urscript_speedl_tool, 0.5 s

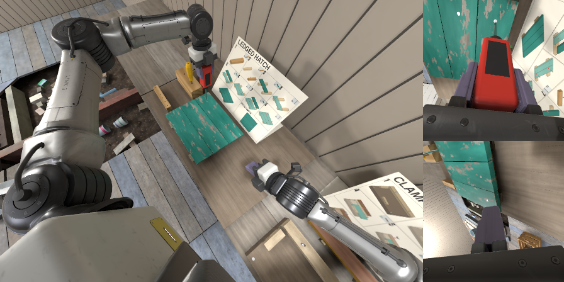R 144 501 105, -39 71 59, 39 71 -59, 0. L -26 442 496, 7 99 -11, 84 0 55, 42. Base. Head 41 68. Camera 706, 0 93 38, 100 0 0

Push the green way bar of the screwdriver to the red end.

speedl(in_tool([0.000, 0.000, 0.000, 0.00, 0.00, 0.00]), a=5) # right
rq_move(255) # right
speedl(in_tool([0.005, 0.000, 0.045, 0.00, 0.00, 0.00]), a=5) # left
rq_move(172) # left
set_base([0.000, 0.000, 0.000])
set_head([0.00, 0.00])
